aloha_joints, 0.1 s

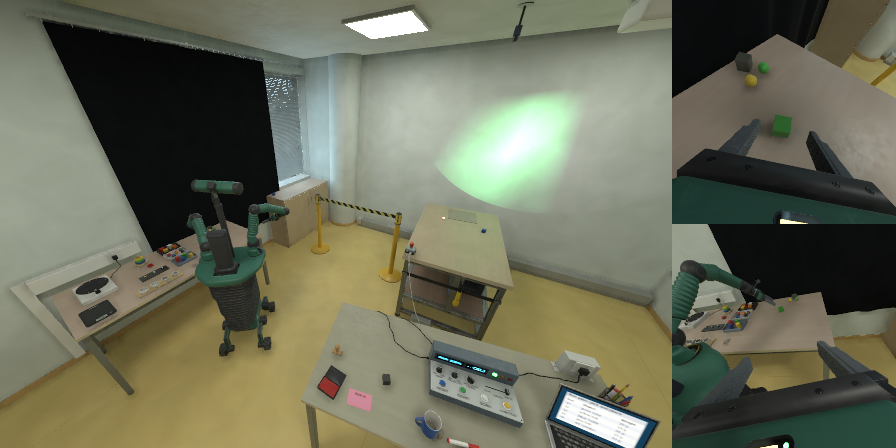R joints 63 5 7 111 50 100 54, 360 -289 360, 39 78 -48, 89 -45 -3, 110. L joints 27 49 -11 79 68 43 81, 662 440 108, 65 -19 -74, -29 -96 0, 79. Torso joints 567. Base. Camera -1697 -676 1377, 87 -13 -47, -15 -99 0
[0.469, 0.859, -0.200, 1.386, 1.193, 0.746, 1.419, 0.72, 1.099, 0.092, 0.121, 1.940, 0.871, 1.743, 0.942, 1.00, 0.567, 0.000, 0.000, 0.000]

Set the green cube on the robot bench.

[0.470, 0.878, -0.196, 1.371, 1.197, 0.741, 1.417, 0.66, 1.099, 0.092, 0.121, 1.940, 0.871, 1.742, 0.942, 1.00, 0.567, 0.000, 0.000, 0.000]
